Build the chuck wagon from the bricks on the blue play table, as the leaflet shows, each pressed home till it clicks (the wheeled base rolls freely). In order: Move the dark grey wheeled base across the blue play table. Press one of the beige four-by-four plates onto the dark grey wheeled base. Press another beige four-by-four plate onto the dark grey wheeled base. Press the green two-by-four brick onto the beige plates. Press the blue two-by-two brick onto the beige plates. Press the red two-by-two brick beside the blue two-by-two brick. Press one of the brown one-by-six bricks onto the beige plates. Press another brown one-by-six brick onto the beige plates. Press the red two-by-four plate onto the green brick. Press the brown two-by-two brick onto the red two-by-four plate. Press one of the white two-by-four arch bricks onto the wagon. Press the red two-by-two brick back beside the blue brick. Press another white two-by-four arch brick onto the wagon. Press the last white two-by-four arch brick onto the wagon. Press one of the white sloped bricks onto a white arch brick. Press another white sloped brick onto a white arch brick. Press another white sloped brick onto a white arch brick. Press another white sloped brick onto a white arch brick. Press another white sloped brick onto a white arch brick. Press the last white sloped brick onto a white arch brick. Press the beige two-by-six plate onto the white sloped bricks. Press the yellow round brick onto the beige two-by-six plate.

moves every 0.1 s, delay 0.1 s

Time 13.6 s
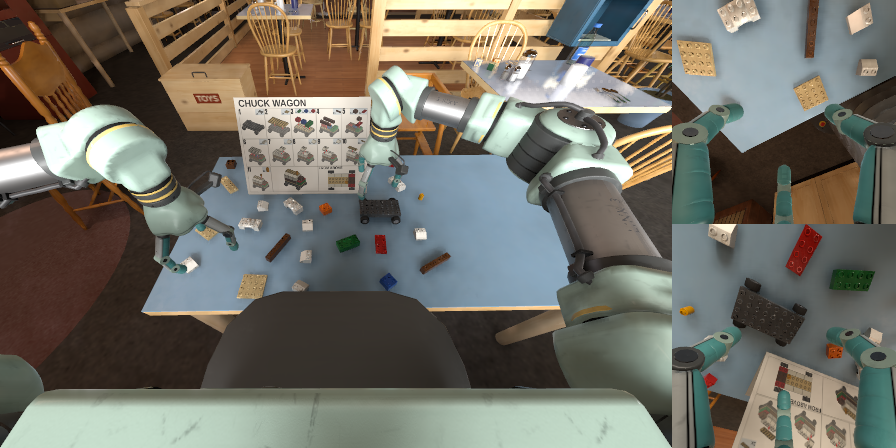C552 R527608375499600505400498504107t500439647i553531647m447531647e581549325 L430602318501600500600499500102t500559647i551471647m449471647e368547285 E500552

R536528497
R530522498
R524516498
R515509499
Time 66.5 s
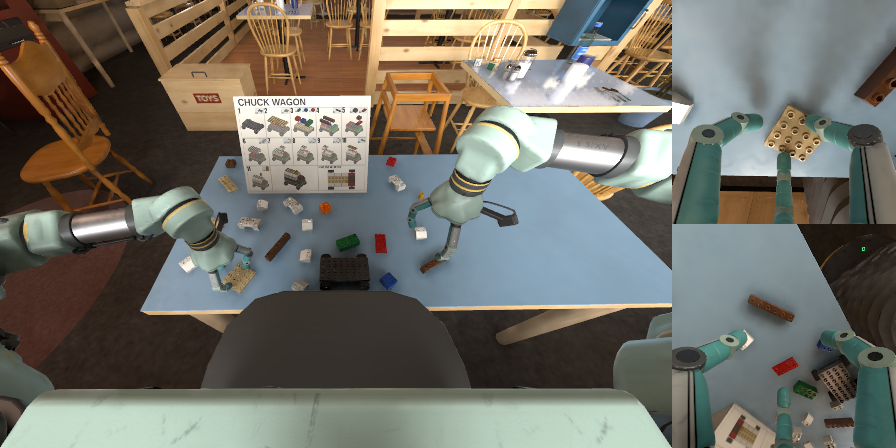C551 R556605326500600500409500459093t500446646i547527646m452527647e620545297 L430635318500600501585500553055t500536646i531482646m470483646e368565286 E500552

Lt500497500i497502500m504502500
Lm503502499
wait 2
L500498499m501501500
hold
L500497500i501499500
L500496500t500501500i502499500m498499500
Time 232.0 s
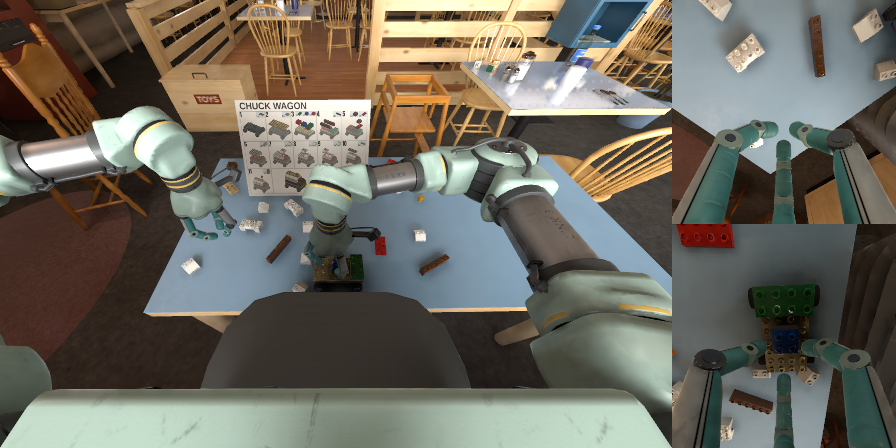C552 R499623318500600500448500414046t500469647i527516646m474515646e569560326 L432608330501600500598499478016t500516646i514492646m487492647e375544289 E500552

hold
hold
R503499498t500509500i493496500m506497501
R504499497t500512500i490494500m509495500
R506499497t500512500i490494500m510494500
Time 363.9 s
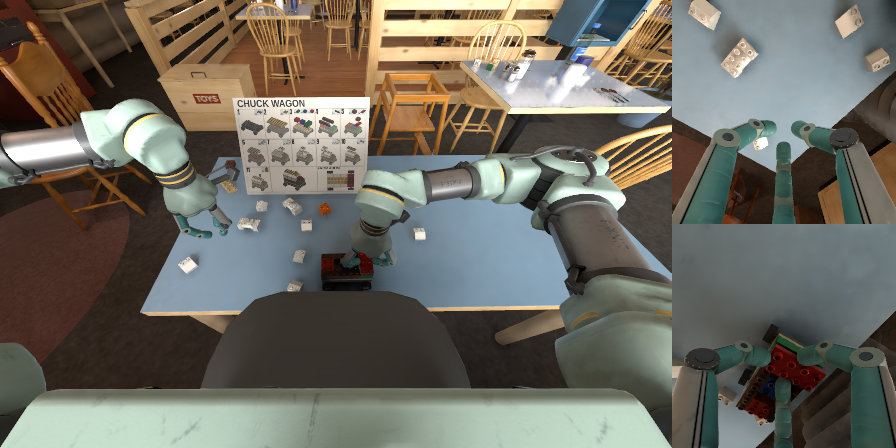C551 R517625322499600506504506400034t500476632i522511632m478512632e587560320 L428605331502600499594498465021t500518646i516491646m484490647e370539290 E500552

R500500499
hold
R500500499
Rt500502499
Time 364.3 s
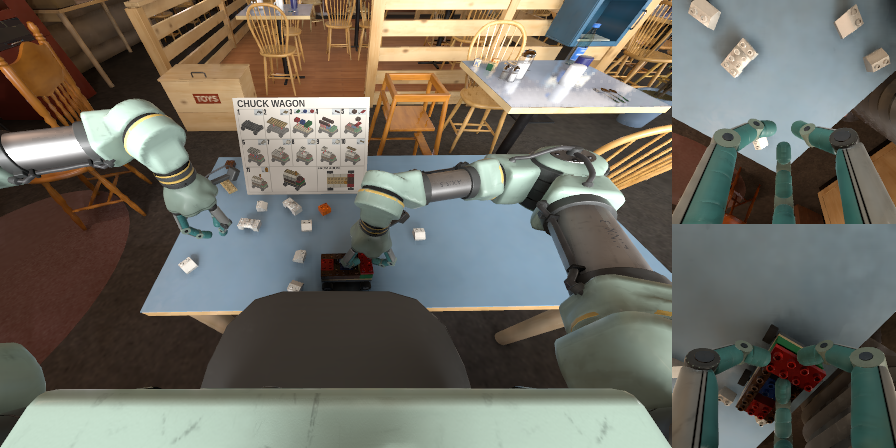C551 R517625322499600506504506400034t500476632i522512632m478511632e587560320 L428605331502600499594498465021t500518646i516491646m484490647e370539290 E500552

R501501499
hold
R501501499
R501501499
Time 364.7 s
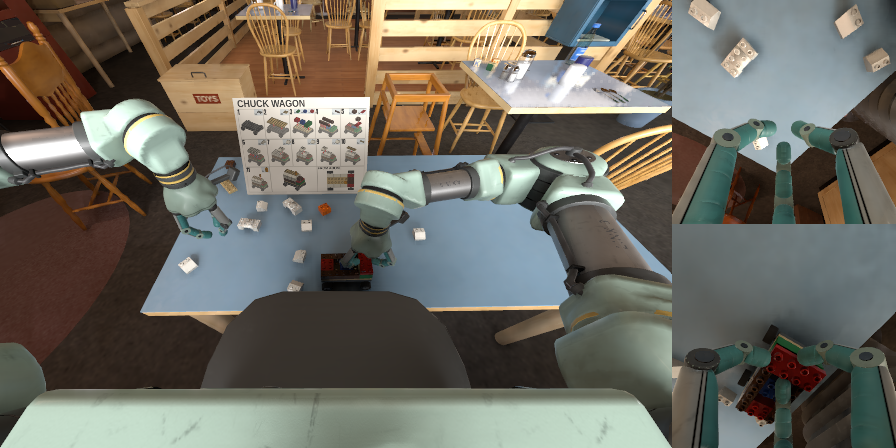C551 R517625322499600506504506400034t500476632i522512632m478512632e587560320 L428605331502600499594498465021t500518646i516491646m484490647e370539290 E500552

R501502499
R501499499
hold
hold
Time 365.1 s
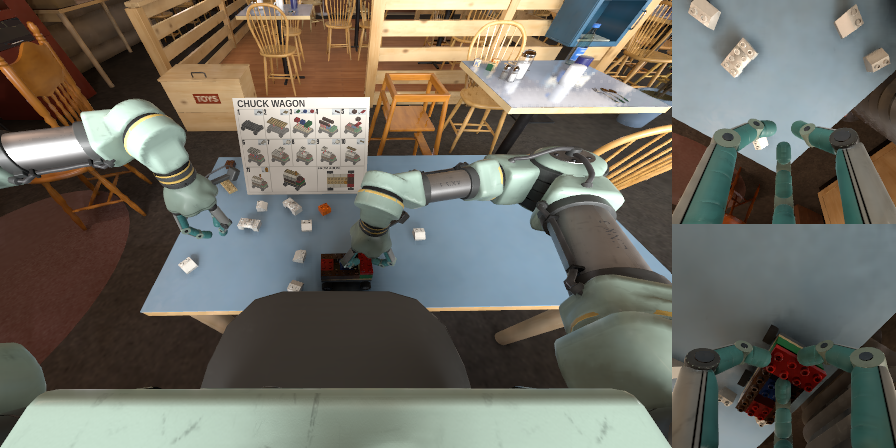C551 R517626322499600506504506400034t500476631i522512632m478512632e587560320 L428605331502600499594498465021t500518646i516491646m484490647e370539290 E500552

hold
hold
hold
R501498499
hold
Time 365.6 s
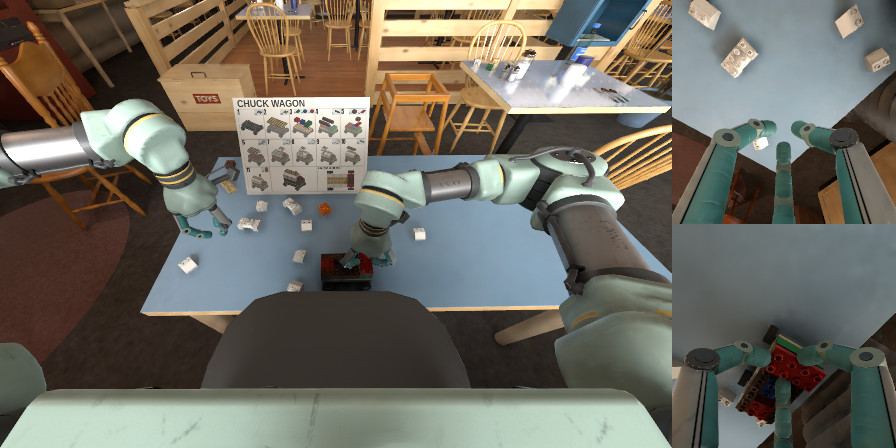C551 R517626322499600506504506400034t500476632i522512632m478512632e587560320 L428605331502600499594498465021t500518646i516491646m484490647e370539290 E500552

R500497499
Ri495499498m506499497
R500498499
hold
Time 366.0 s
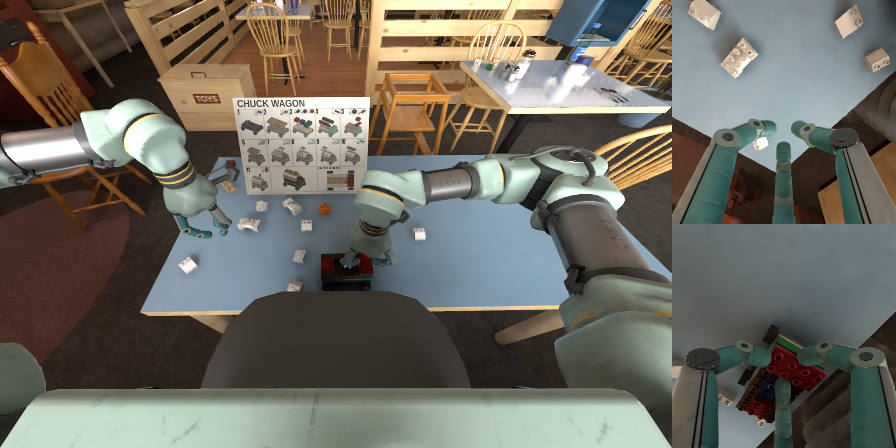C551 R517625322499600506504506400033t500476632i522512632m478512632e587560320 L428605331502600499594498465021t500518646i516491646m484490647e370539290 E500552

R501500499
hold
R501500499
R501500499
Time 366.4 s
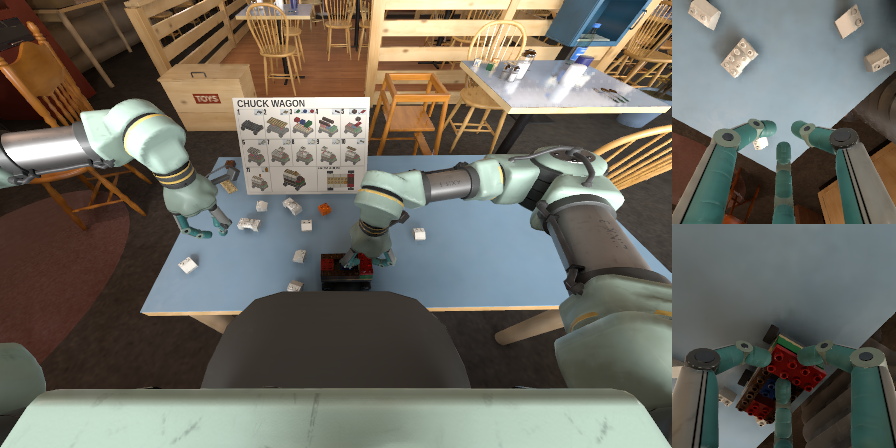C551 R517625322499600506504506400033t500476632i522512632m478512632e587560320 L428605331502600499594498465021t500518646i516491646m484490647e370539290 E500552

R501501499
hold
R501502499
Rm506500498
R501502499
R501503499t500501500
hold
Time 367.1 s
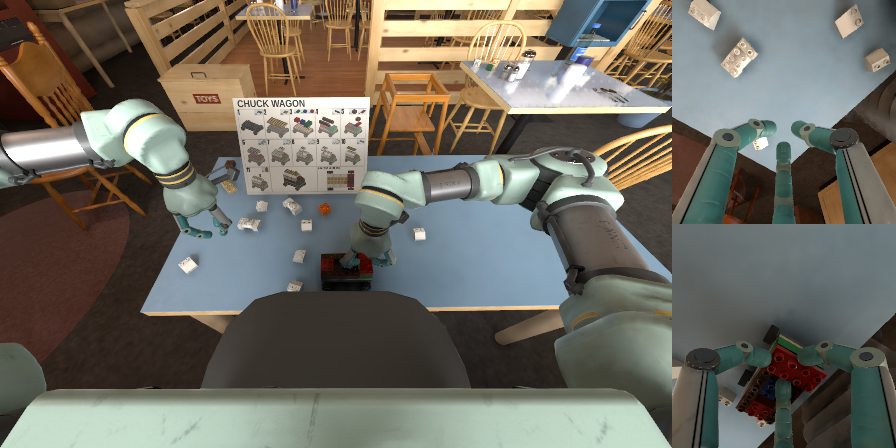C551 R517626322499600506504506400033t500476631i522512632m478512632e587560320 L428605331502600499594498465021t500518646i516491646m484490647e370539290 E500552

hold
hold
R501503498t500503499i492498497m508498496
Rt500505498i489496495m512496494
R501504498
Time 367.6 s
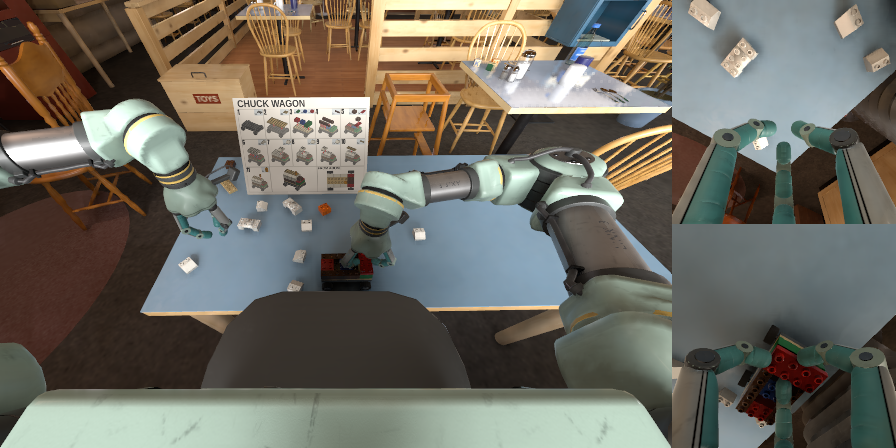C551 R517626322499600506504506400033t500477631i522512632m478512632e587561320 L428605331502600499594498465021t500518646i516491646m484490647e371539290 E500552

R501505498t500505498m512495494
hold
R501505498m511496495
R501505498
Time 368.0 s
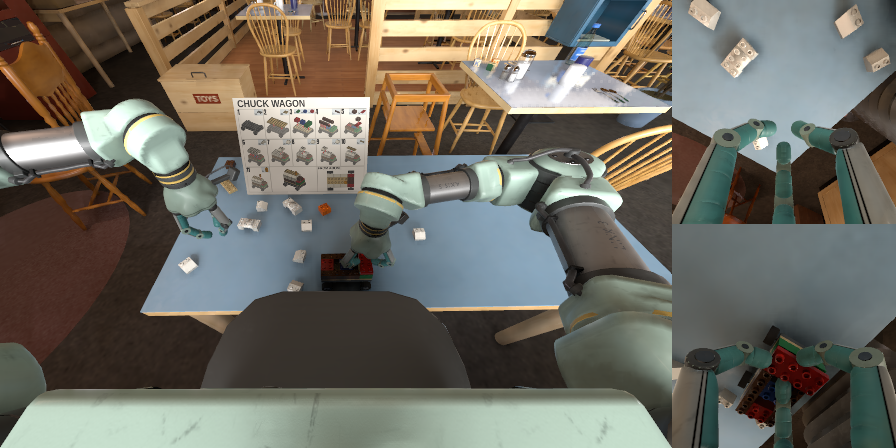C551 R517627323499600506504506400031t500477630i521511631m479511631e587561320 L428605331502600499594498465021t500518646i516491646m484490647e371539290 E500552

R501506498
R501506498
R502506497
R502506497
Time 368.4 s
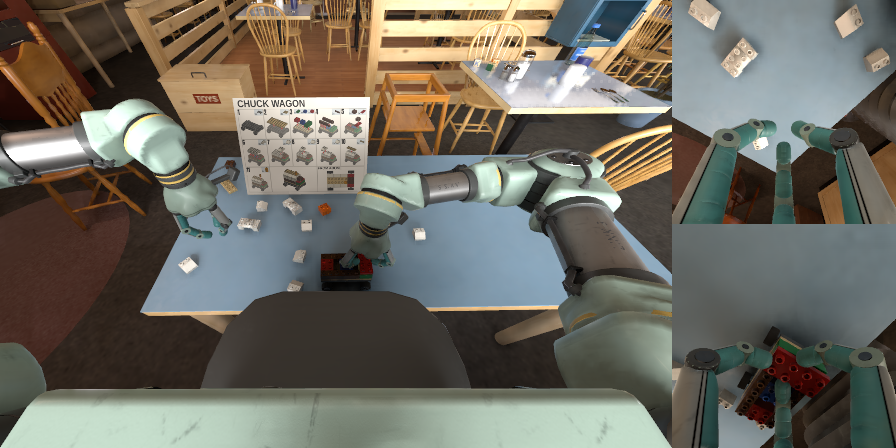C551 R517627323499600506504506400031t500477630i521511631m479511631e587561320 L428605331502600499594498465021t500518646i516491646m484490647e370539290 E500552

hold
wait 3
R501504497t500503500i492498498m509499497
R501502497t500502500i493499499m508500497
R501500497t500501501i494500500m507500498
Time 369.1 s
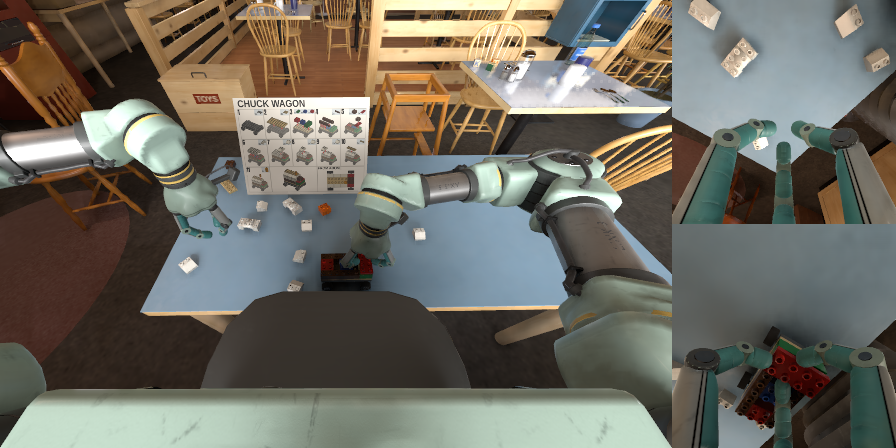C551 R517627323499600506504507400031t500477630i521511631m479510631e587561320 L428605331502600499594498465021t500518646i516491646m484490647e371539291 E500552

R501498497t500500501i495500500m506500499
Rm505501499
Ri496500499
hold
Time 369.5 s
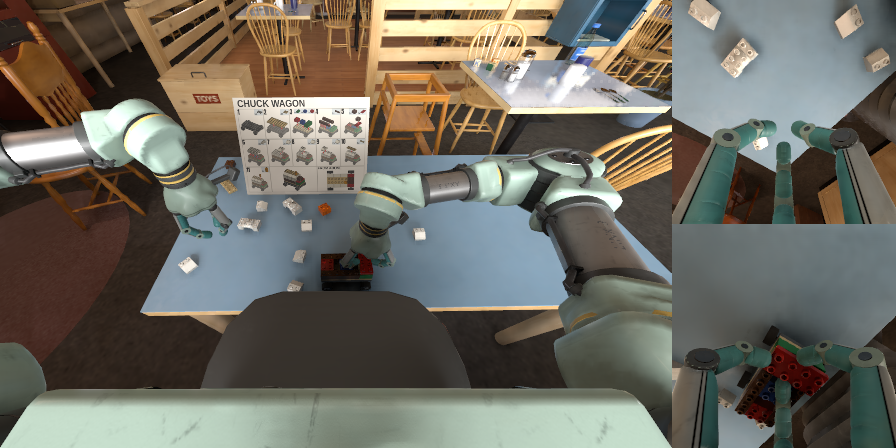C551 R517626322499600506504506400032t500476631i522511632m479511632e587561320 L428605331502600499594498465021t500518646i516491646m484490647e371539290 E500552

hold
Rt500501500i498500499m502500499
Rt500500499i499500500m500499500
Rt500498500i501501500m499501500
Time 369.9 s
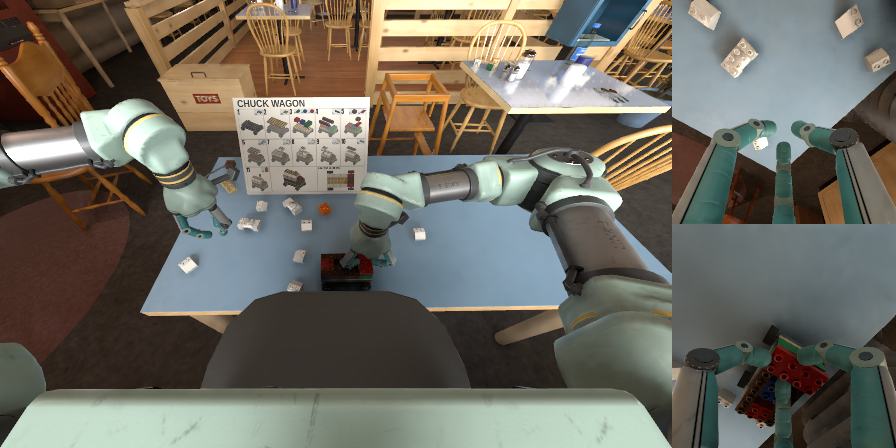C551 R517626322499600506504506400033t500476631i522511632m478511632e587561320 L428605331502600499594498465021t500518646i516491646m484490647e370539290 E500552

Rt500497500i502502500m498502500
Rt500496500i503502500m497503500
Rt500494501i504503500m496504500
Rm496504501
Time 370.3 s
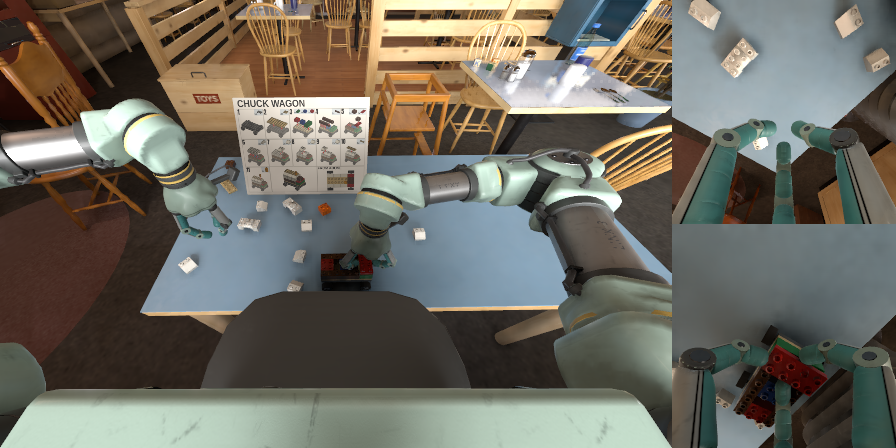C551 R517627322499600506504506400039t500472631i525513632m476513632e587561320 L428605331502600499594498465021t500518646i516491646m484490647e370539290 E500552

Ri502502500m497503501
hold
hold
hold
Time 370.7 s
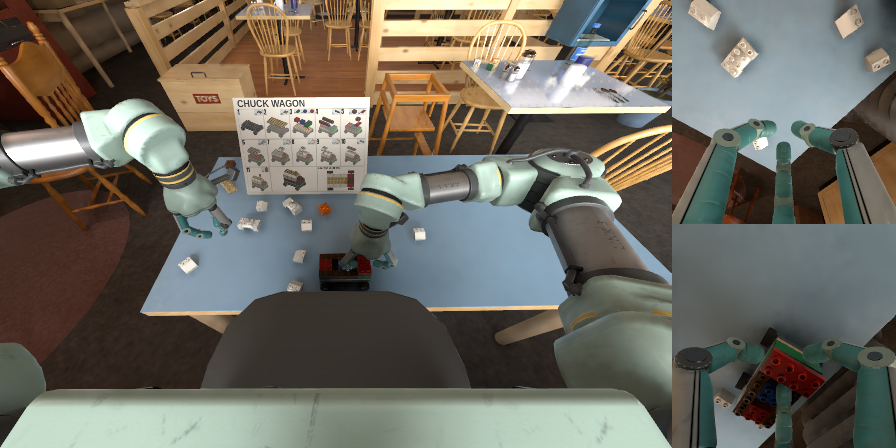C551 R517627322499600506504506400047t500468632i527515632m472516632e587561320 L428605331502600499594498465021t500518646i516491646m484490647e370539290 E500552

hold
R500497499
R499495499
R499491499
R499489499
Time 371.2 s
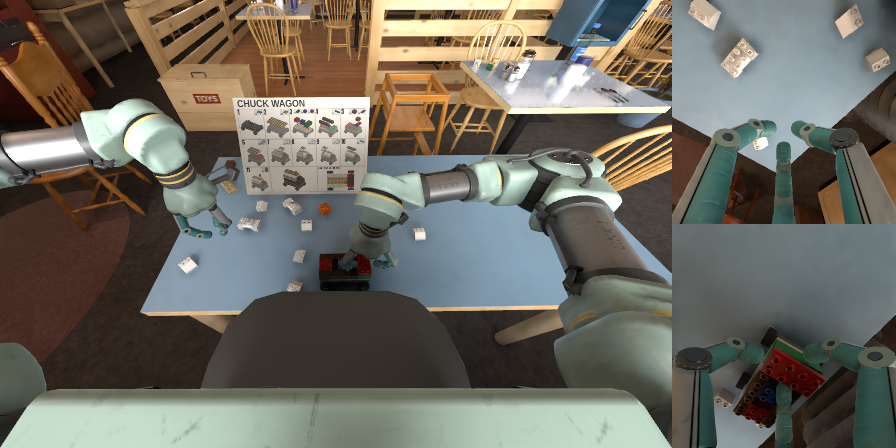C551 R517626322499600506504506400047t500468632i527515632m472516632e587561320 L428605331502600499594498465021t500518646i516491646m484490647e370539290 E500552

R500487499
R500487499
R500490499
hold
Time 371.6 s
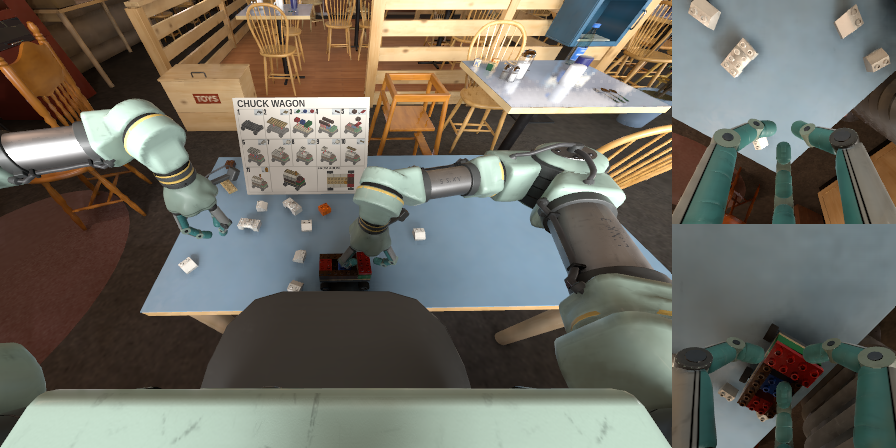C551 R516623322499600506504506400047t500468632i527515632m472516632e587559321 L428605331502600499594498465021t500518646i516491646m484490647e370539290 E500552

R501496499
hold
hold
hold
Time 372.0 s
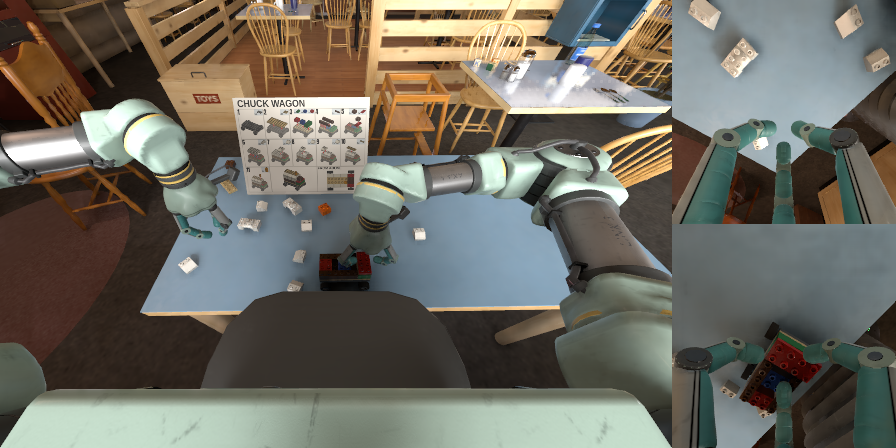C551 R516622322499600506504506400047t500468632i527515632m472516632e587558321 L428605331502600499594498465021t500518646i516491646m484490647e370539290 E500552

R500500497499501500500t500503500i496499500m504498500
R499500494498501499500t500511500i490495500m510494500
R498501492497501499500i490494500m510494500
R498501491497501499500t500512500i490494500m510494500
R498501491496502499500t500502498i496498497m504497497
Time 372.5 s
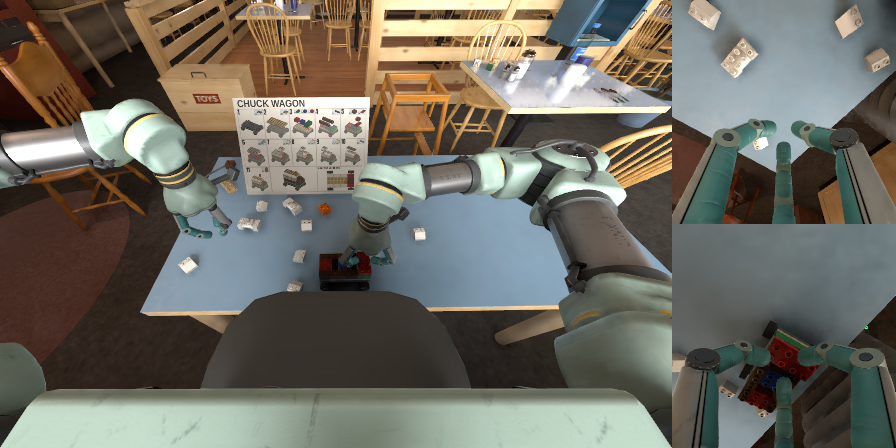C551 R516622321500600504503504400030t500477632i520512633m480512633e586558321 L428605331502600499594498465021t500518646i516491646m484490647e370539290 E500552

R498500491t500499501i498499500m502499500
R499500493t500501501i498499501m503499501
hold
R500499497499500500500t500502500i500499500m501500500
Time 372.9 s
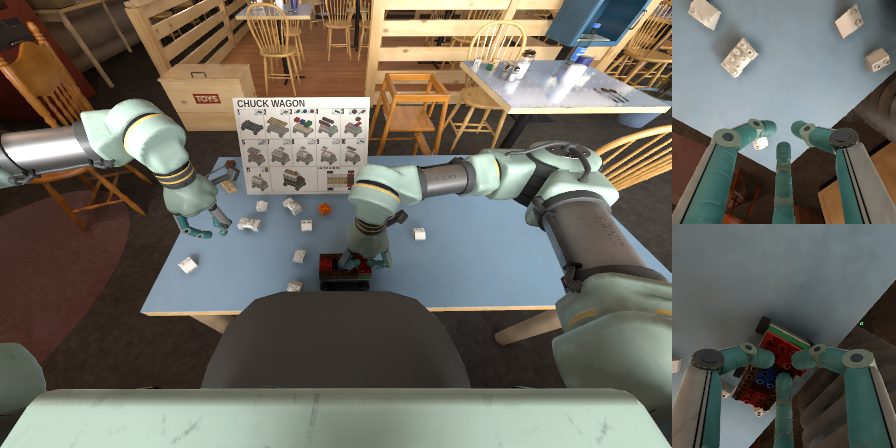C551 R515622318501600501501501400021t500480632i515509632m485509632e585559321 L428605331502600499594498465021t500518646i516491646m484490647e370539290 E500552

Rt500506496i492495494m508495494
Rt500502500i499500500m500499500
R501499499t500502499i496498498m504497498
Rt500499502i503502503m497502503
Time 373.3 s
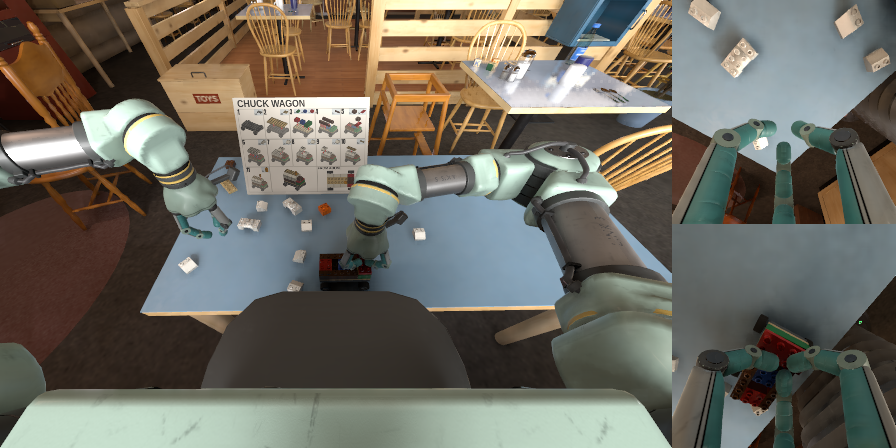C551 R515622318501600500501500400009t500486631i510506630m490506630e584559321 L428605331502600499594498465021t500518646i516491646m484490647e370539290 E500552

R501502499
R501505499
R501507499
R501508499m499500500
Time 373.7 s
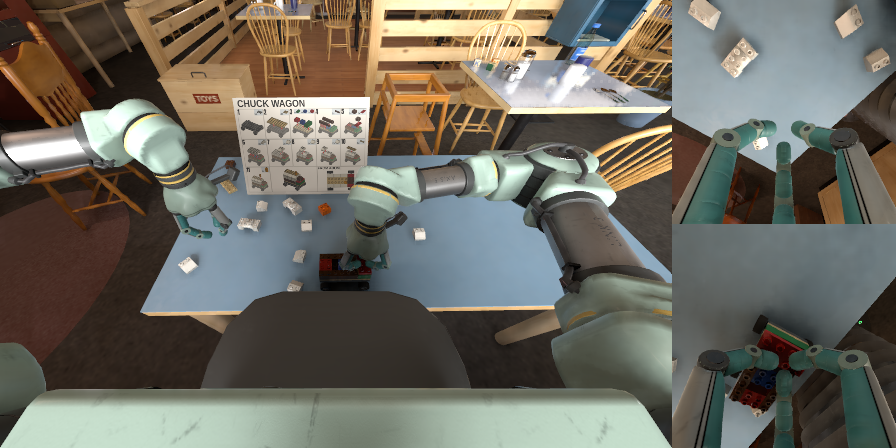C551 R515623318501600500501500400014t500485632i513507632m487508633e584559321 L428605331502600499594498465021t500518646i516491646m484490647e370539290 E500552

R501509499
R501509499
R501510499i502500502
Rt500499502i503500503
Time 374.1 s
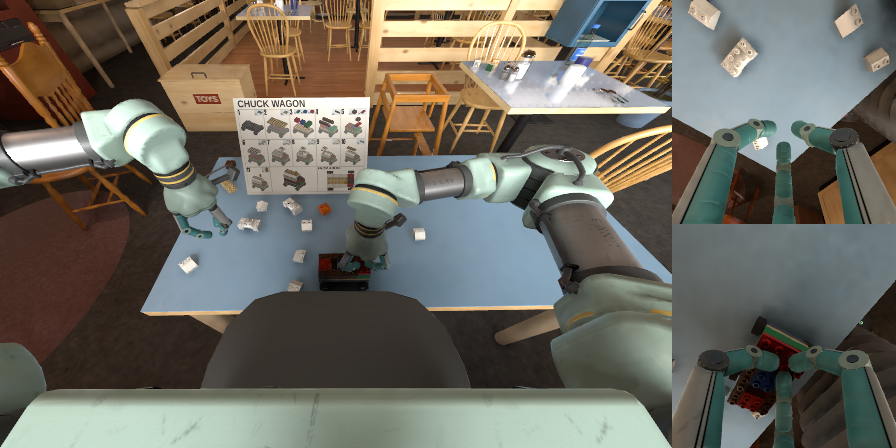C551 R515624318501600500501500400014t500486631i512508630m486508633e584560322 L428605331502600499594498465021t500518646i516491646m484490647e371539291 E500552

R502509499t500498503
R502509499t500499502i501499502m503499499
R502510499t500501501i498498500m505497497
hold
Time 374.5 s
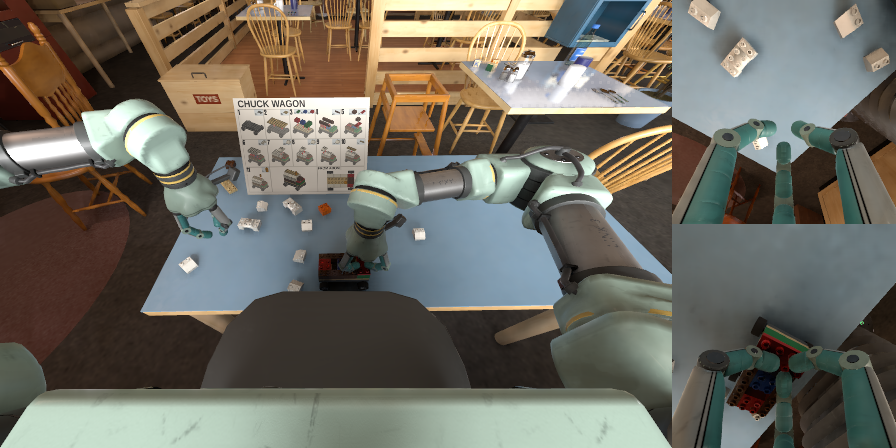C551 R515625318501600501501501400014t500486630i512508630m486508633e584561322 L428605332502600499594498465021t500518646i516491646m484490647e371539291 E500552

R502510499
R502510499t500499502
R502510499
R502510499
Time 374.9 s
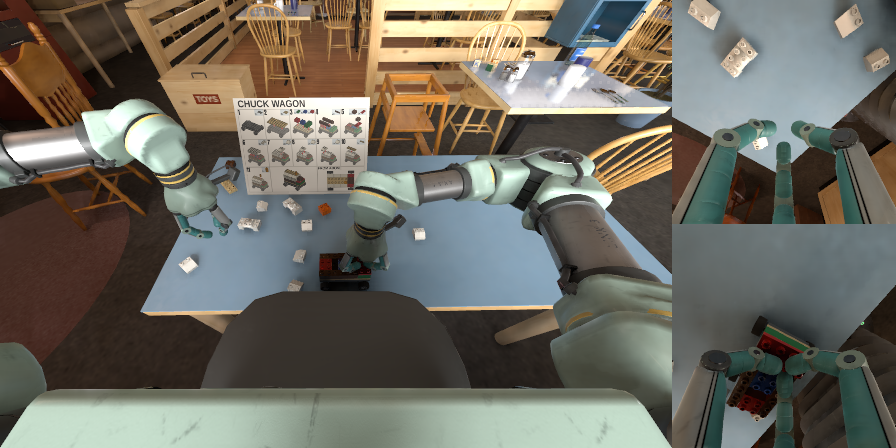C551 R515625318501600501501501400008t500489628i509505628m487508631e584561322 L428605332502600499594498465021t500518646i516491646m484490647e371539291 E500552

R502511499
hold
hold
R501500500
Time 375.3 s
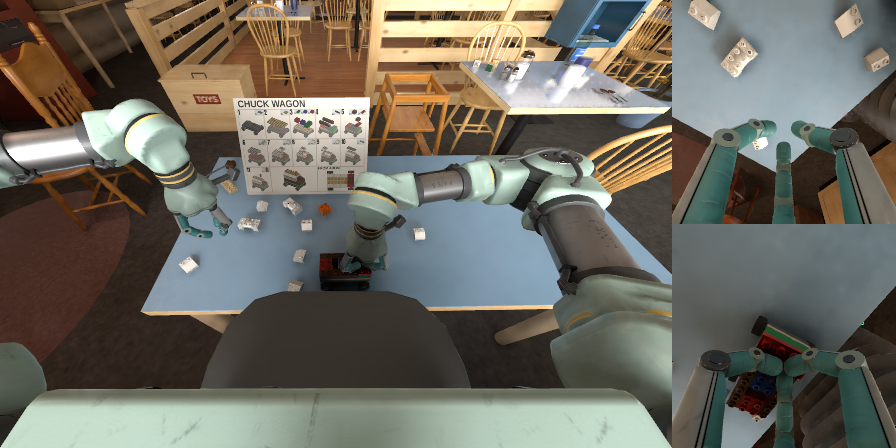C551 R515626319501600501501501400007t500489627i508505627m488508631e584561322 L428605332502600499594498465021t500518646i516491646m484490647e371539291 E500552

R502501499t500496505i504502504m501498500
R501498499t500493505i507504505m498501501
R501494499t500491505i509505505m495502501
R501490498t500491505i509505505
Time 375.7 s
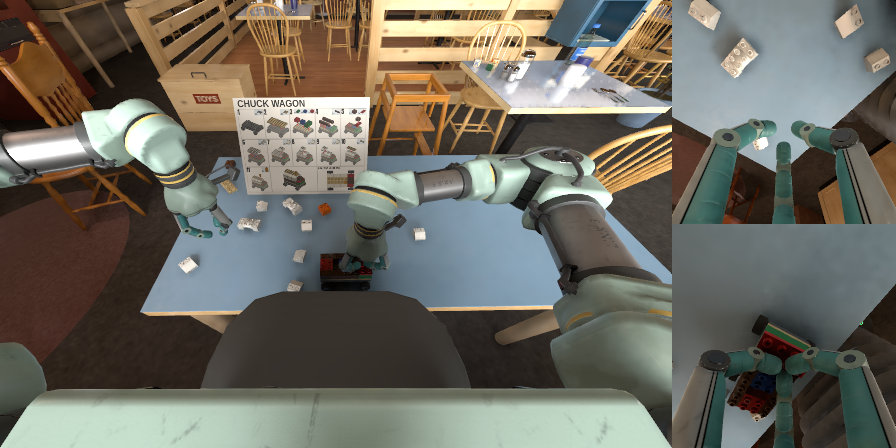C551 R515625318501600500501500400011t500487629i511506629m487508631e584561321 L428605331502600499594498465021t500518646i516491646m484490647e371539291 E500552

R501488498t500492504i507505504
Rt500496502m498501501
R501493499t500500501i500501500
Rt500502499
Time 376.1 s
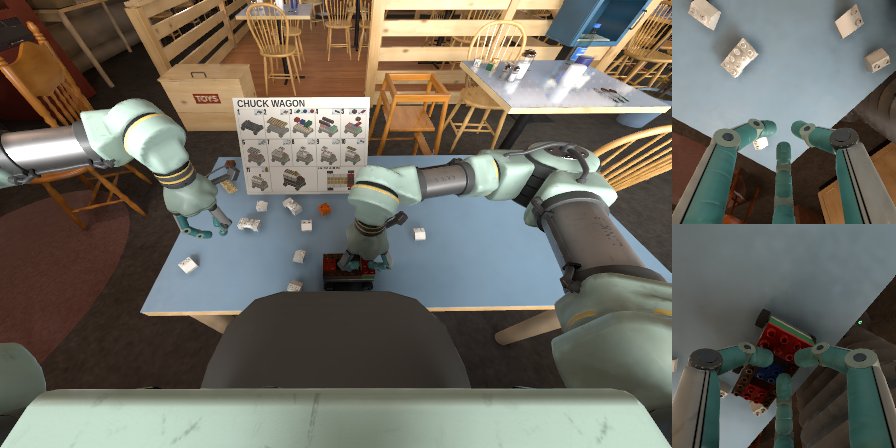C551 R515622318501600500501500400026t500478633i518511633m483510632e584559321 L428605331502600499594498465021t500518646i516491646m484490647e370539290 E500552

Ri499499499
hold
hold
R501491499
R503482499
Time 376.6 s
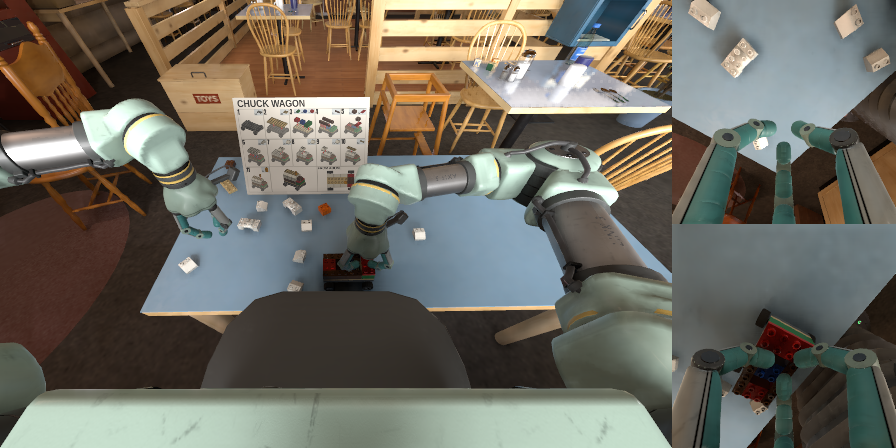C551 R515622318501600500501500400024t500480632i518510632m483510633e584559321 L428605331502600499594498465021t500518646i516491646m484490647e370539290 E500552

R513474500
R526470501
R543472500
R556477500
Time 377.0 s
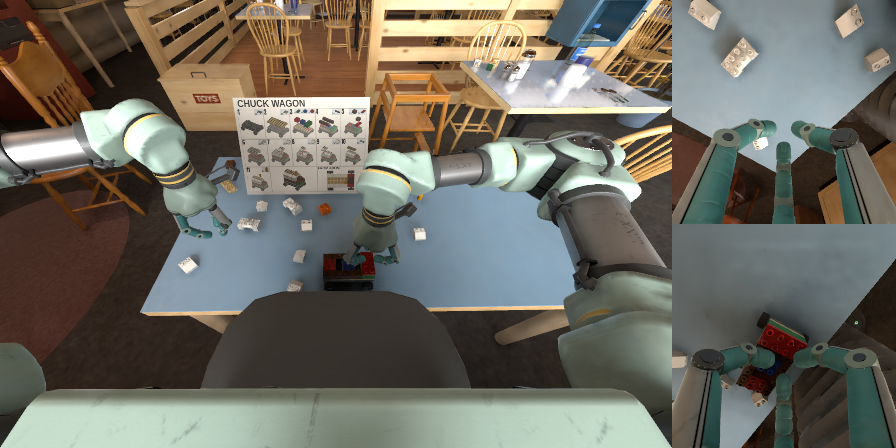C551 R519614318501600500501500400024t500480632i518510632m483510633e588554320 L428605331502600499594498465021t500518646i516491646m484490647e371539290 E500552

R563483500
R566487501
R567489499
R568490495500501500500
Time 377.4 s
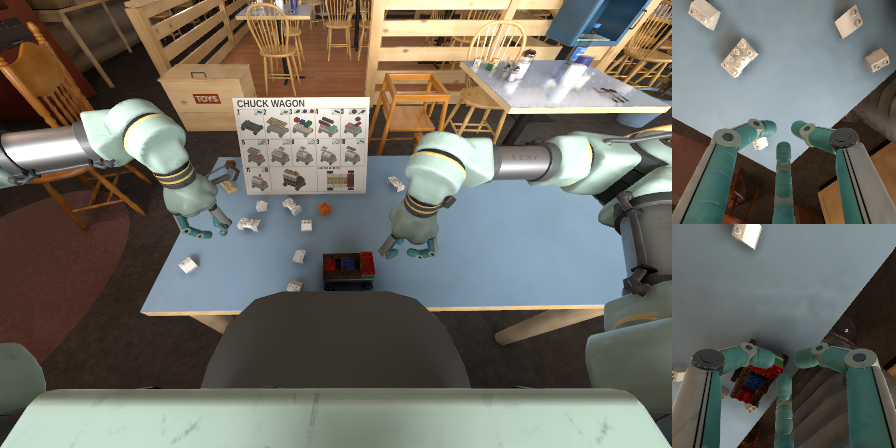C551 R538609319500600500501500400024t500480632i518510632m483510633e605549311 L428605331502600499594498465021t500518646i516491646m484490647e370539290 E500552

R568491491
R568493487
R568494484
R567496480
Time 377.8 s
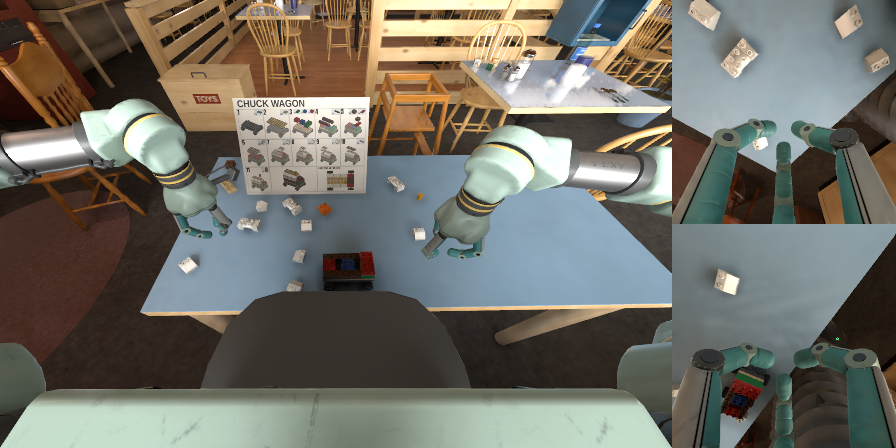C551 R559607316500600500500500400024t500480632i518510632m483510633e623547294 L428605331502600499594498465021t500518646i516491646m484490647e370539290 E500552

R564496475
R562497470
R560497466
R559497464
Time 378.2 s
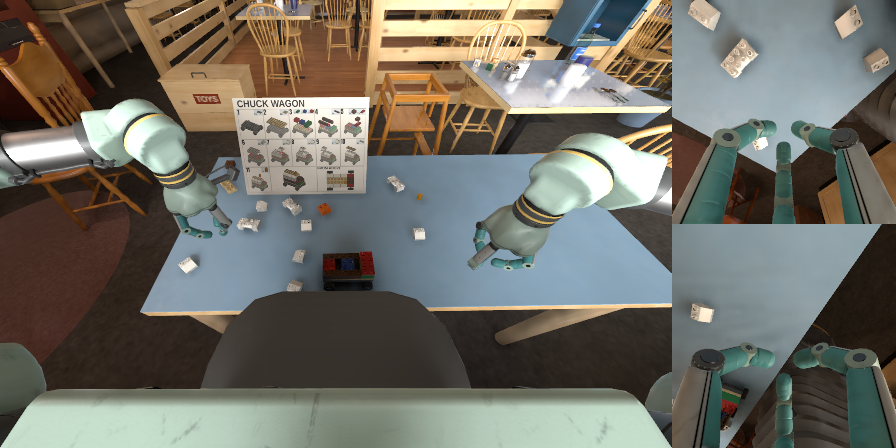C551 R579606309500600500500500400024t500480632i518510632m483510633e636547272 L428605331502600499594498465021t500518646i516491646m484490647e370539290 E500552

R558498463
R557499464
R554499466
R550499468
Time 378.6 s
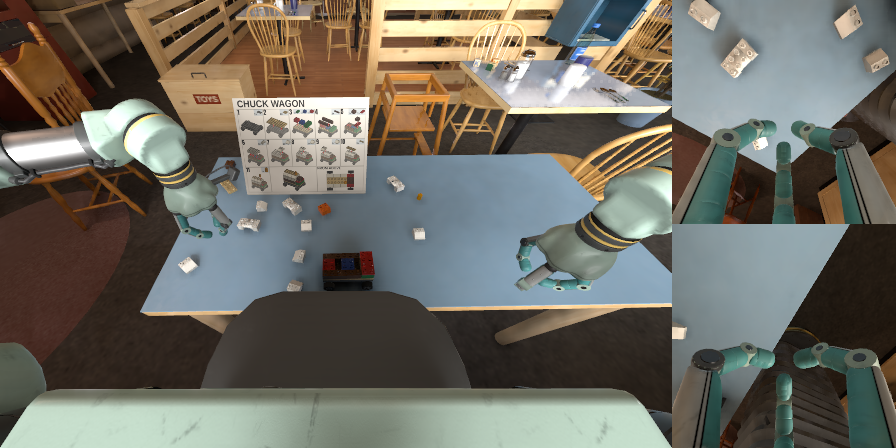C551 R598606298500600500500500400024t500480632i518510632m483510633e643550247 L428605331502600499594498465021t500518646i516491646m484490647e370539291 E500552

R542499472
R533499478
R521499486e498506478
hold
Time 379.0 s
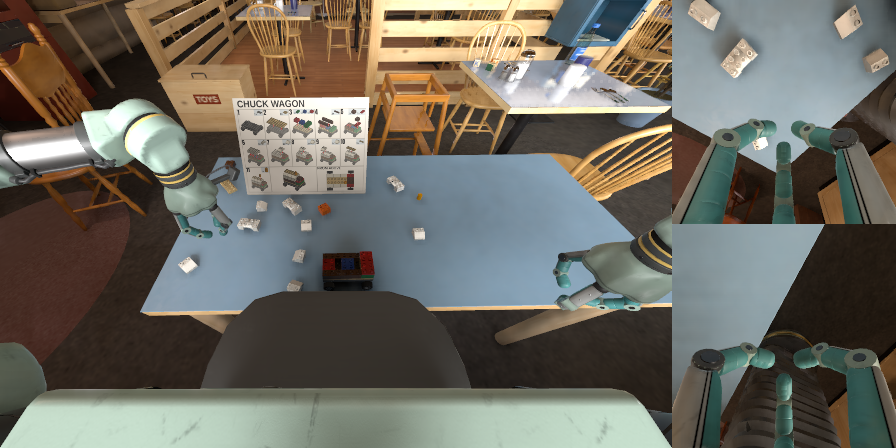C551 R611606290500600500500500400024t500480632i518510632m483510633e643552228 L427605332502600499594498465021t500518646i516491646m484490647e370539291 E500552

hold
hold
R499498499500501500500
hold
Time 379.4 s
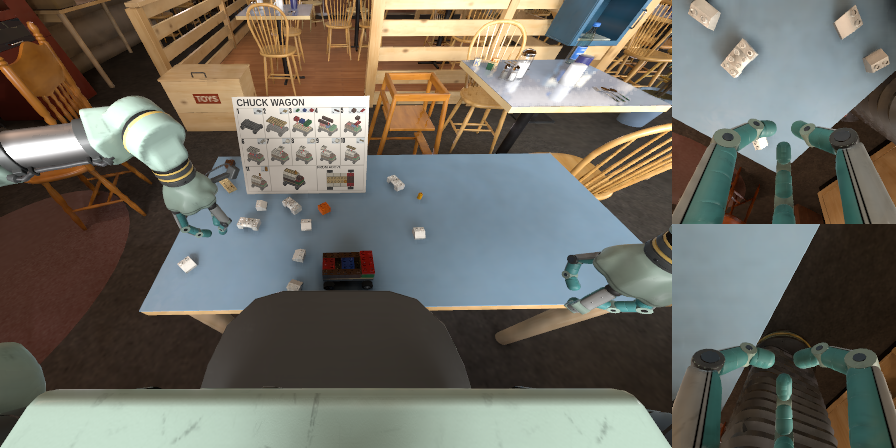C551 R612605289500600500500500400024t500480632i518510632m483510633e643553225 L428604332502600499594498465021t500518646i516491646m484490647e370539291 E500552

hold
L497500506500498500500t500504500i504498500m496498500
L493501515500496500500t500513500i511494500m489494500
L488503527500493500500t500516500i514492500m486492500
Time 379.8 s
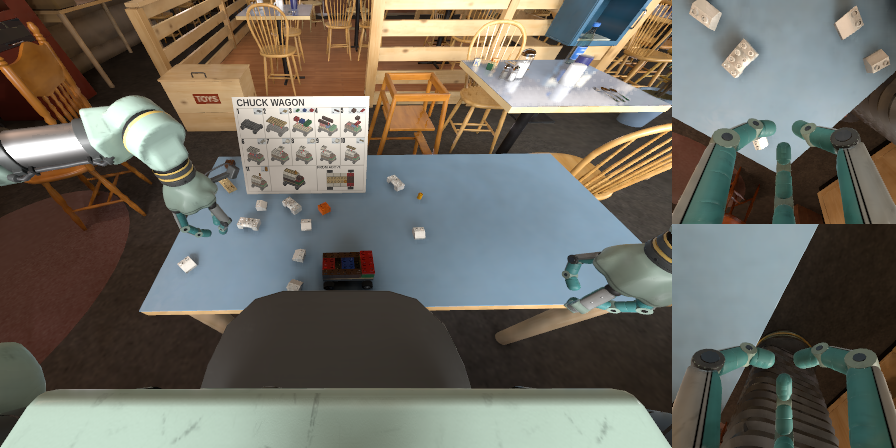C551 R612605289500600500500500400024t500480632i518510632m483510633e643553226 L427604332502600499594498466025t500521646i518490646m482489647e370539291 E500552

L483504537501490500500
R500499499 L478504547501488501500
L475504553501486501500
L474503558501485501500
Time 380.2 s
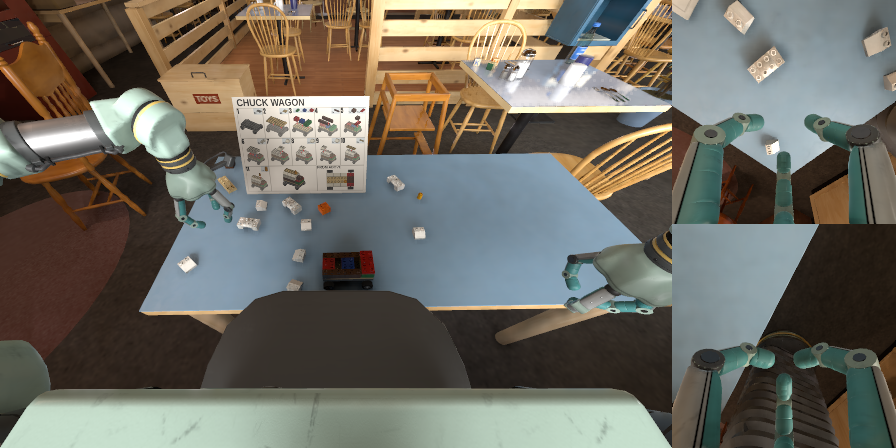C551 R612605289500600500500500400024t500480632i518510632m483510633e643553226 L422606344502600499597498476053t500535646i530483646m470482647e372540294 E500552

L474503559501485501500
L475503557501486501500
L477503551501487501500
L481503541501489501500
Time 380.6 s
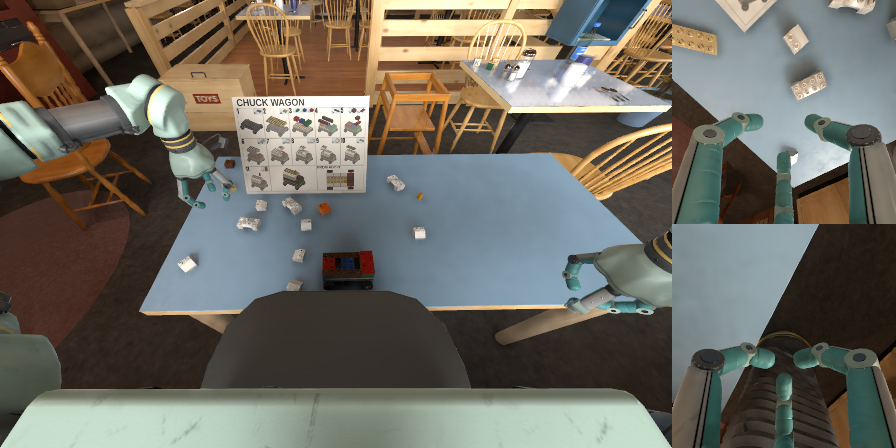C551 R612605288500600500500500400024t500480632i518510632m483510633e643553225 L414607363501600499600499492054t500535646i531483646m470482647e379540301 E500552

L486501532502492501500
L491500520502495500500
hold
hold
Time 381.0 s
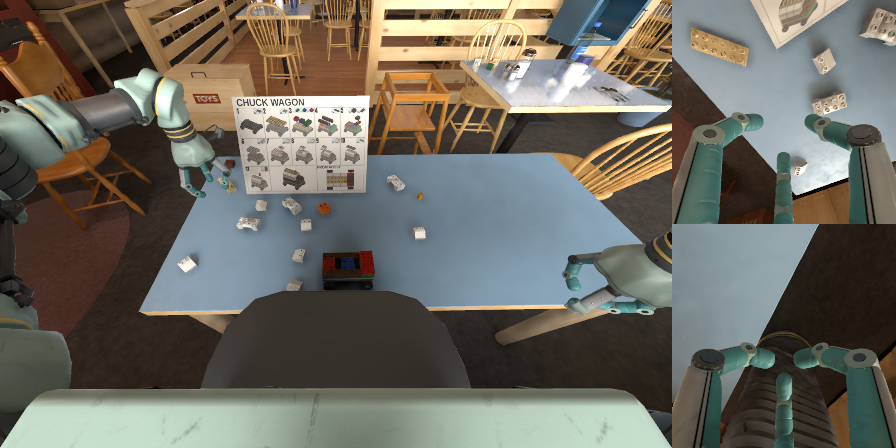C551 R612605288500600500500500400024t500480632i518510632m483510633e643553225 L410608373501600500600499501054t500535646i531483646m470482647e385541307 E500552

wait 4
L499499499
hold
hold
L498499498
L497499498500499500500 B500500499
L497499497 B500501497
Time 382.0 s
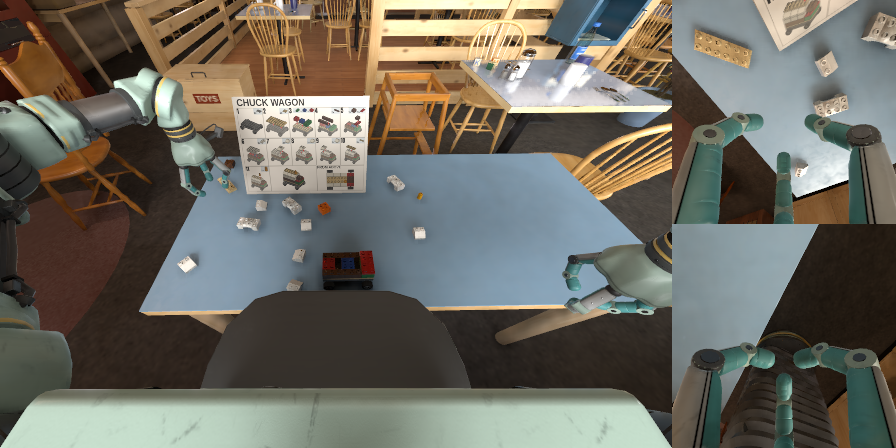C551 R612605288500600500500500400024t500480632i518510632m483510633e643553225 L410608374501600501600499501054t500535646i531482646m470482647e385542307 E500552

L496499496 B499502495
L494499495500498500500 B499502493
L492499493 B499503492
L491498493500497500500 B499503491
